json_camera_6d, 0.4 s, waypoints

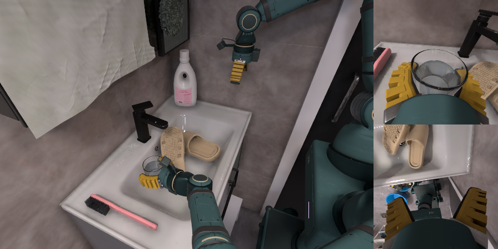R 198 -180 768, 2 79 62, 42 -57 71, 87. L -116 154 691, -78 -15 61, 59 -51 63, 65. Camera 613, -2 -79 -62
{"right": {"position": [0.198, -0.180, 0.768], "rotation": [-0.907, -0.246, 0.342, 0.421, -0.565, 0.709], "gripper": 0.087}, "left": {"position": [-0.116, 0.154, 0.691], "rotation": [-0.211, -0.847, -0.488, 0.588, -0.509, 0.628], "gripper": 0.065}}

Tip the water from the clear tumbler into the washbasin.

{"right": {"position": [0.198, -0.181, 0.767], "rotation": [-0.907, -0.246, 0.342, 0.421, -0.565, 0.709], "gripper": 0.087}, "left": {"position": [-0.081, 0.160, 0.681], "rotation": [-0.210, -0.850, -0.484, 0.596, -0.503, 0.626], "gripper": 0.040}}
